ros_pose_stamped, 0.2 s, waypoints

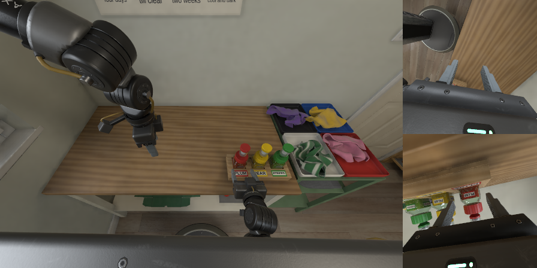R 390 -172 79, 90 1 -44, -2 100 0, 72. L 389 159 285, 0 0 -100, 97 23 0, 54. Base. Camera 125 1 679, 62 1 -79, 2 -100 0
right_pose: {position: {x: 0.3895, y: -0.1723, z: 0.0790}, orientation: {x: -0.007, y: 0.848, z: 0.004, w: 0.530}}
right_gripper: {position: 0.0720}
left_pose: {position: {x: 0.3886, y: 0.1588, z: 0.2845}, orientation: {x: 0.621, y: 0.784, z: 0.002, w: 0.000}}
left_gripper: {position: 0.0538}
base: {forward: 0.0000, left: 0.0000, turn_left: 0.000}

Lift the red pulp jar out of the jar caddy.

right_pose: {position: {x: 0.4156, y: -0.1729, z: 0.0708}, orientation: {x: -0.007, y: 0.848, z: 0.004, w: 0.530}}
left_pose: {position: {x: 0.3889, y: 0.1589, z: 0.2845}, orientation: {x: 0.620, y: 0.784, z: 0.002, w: 0.000}}
base: {forward: 0.0001, left: 0.0000, turn_left: 0.000}
